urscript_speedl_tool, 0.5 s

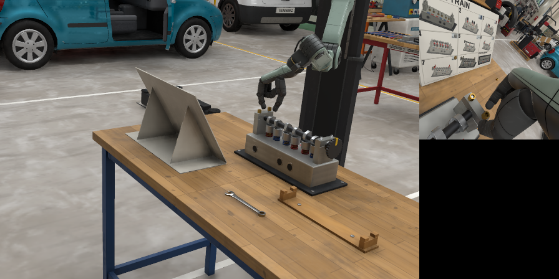R 253 504 1742, 0 100 0, -84 0 54, 12, tips 19 34 148, 21 79 150, 8 51 86, -13 49 79. Base. Camera 1549, 2 35 94, 100 -7 0

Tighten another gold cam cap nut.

speedl(in_tool([0.001, 0.001, 0.000, 0.01, 0.00, -0.97]), a=5)
rq_move(229)
set_thumb([0.000, 0.000, 0.000])
set_index([0.000, 0.000, 0.000])
set_middle([-0.002, 0.002, 0.004])
set_ring([0.000, 0.000, 0.000])
set_base([0.000, 0.000, 0.000])
